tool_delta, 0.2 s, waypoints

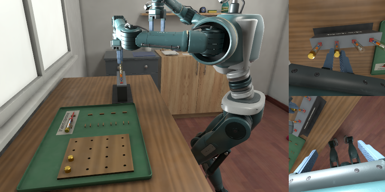R 71 111 1210, 0 100 0, 55 0 84, 110. L -136 260 1165, 0 100 0, -19 0 -98, 17. Base. Camera 442, 0 38 93, 100 0 0

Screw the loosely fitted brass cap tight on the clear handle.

L500500500500500508494
